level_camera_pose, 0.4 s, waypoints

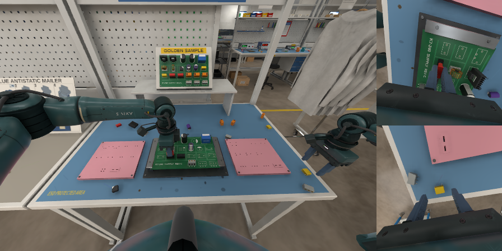R 488 429 286, 0 100 0, -8 0 100, 58. L -76 413 339, 0 100 0, -3 0 100, 11. Base. Camera 479, 0 63 78, 100 0 0
R622607321500600500492500600058 L481603335500600500497500600011 B500500500

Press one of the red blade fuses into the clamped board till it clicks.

L481606335500600500497500600000
